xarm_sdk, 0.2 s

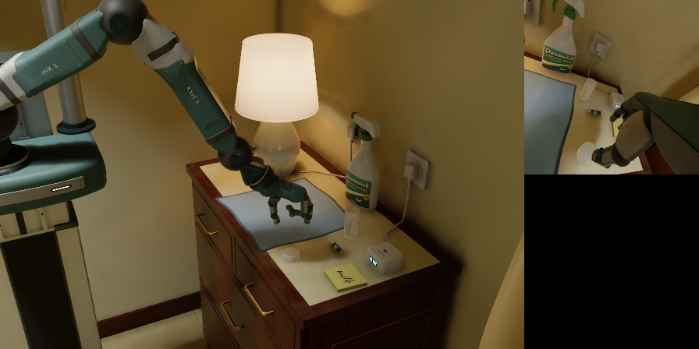R 241 599 116, -12 14 -98, 51 86 6, 37, tips 15 11 124, 15 83 125, 7 44 74. Camera 1211 74 828, -80 37 -47, 42 91 -1
arm.set_servo_cartesian([240.5, 599.2, 116.4, 176.6, -9.9, 149.7])
arm.set_gripper_position(332)
arm.move_thumb(15.0, 10.8, 124.4)
arm.move_index(15.4, 82.7, 125.3)
arm.move_middle(6.6, 43.8, 73.8)

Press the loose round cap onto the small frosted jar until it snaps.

arm.set_servo_cartesian([240.2, 598.5, 96.2, 176.6, -9.9, 149.7])
arm.set_gripper_position(330)
arm.move_thumb(15.0, 10.5, 124.3)
arm.move_index(15.4, 83.3, 125.3)
arm.move_middle(6.6, 43.8, 73.9)
